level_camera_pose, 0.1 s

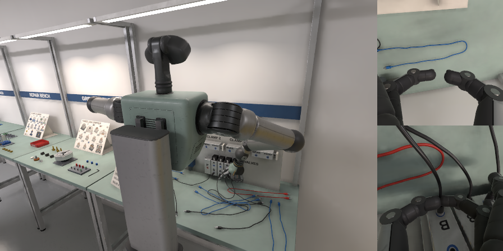R 243 742 1129, -14 94 31, -90 -26 35, 0, tips 0 -7 128, 23 77 145, 0 5 130, -23 78 145. L -344 589 1378, 5 100 5, -67 0 75, 11, tips 0 15 129, 23 -101 130, 0 -14 131, -23 -101 130. Base. Camera 793, -2 31 95, 100 5 0
R561686532486594531410474535000t500500500i500500500m500500500r500500500 L414647595505600505433500575011t500500500i500500500m500500500r500500500 B500500500

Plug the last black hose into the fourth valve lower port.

R563685536486593533410474536000t500511493i500501500m500480486 L414648595505600504433500575011t500501500i500498499r500498499
